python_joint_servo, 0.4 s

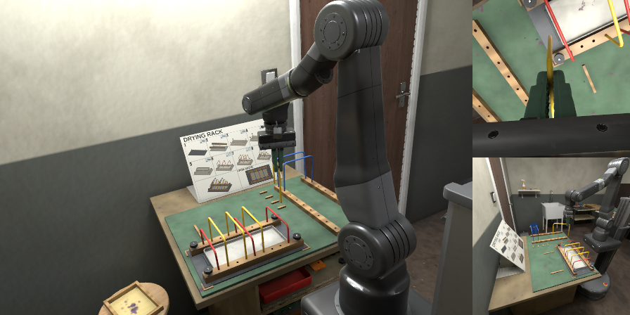R joints -9 17 94 0 68 31, 466 -5 264, 1 -1 -100, 37 93 0, 5. Torso joints 459. Base. Camera -362 469 690, 86 -35 -37, -41 -91 -10
arm.servo_j([-0.152, 0.303, 1.638, -0.008, 1.192, 0.535])
arm.gripper.move(0.005)
torso.move(0.459)
base.move(0.000, 0.000, 0.000)

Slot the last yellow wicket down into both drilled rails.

arm.servo_j([-0.327, 0.297, 1.883, -0.010, 0.956, 0.352])
arm.gripper.move(0.000)
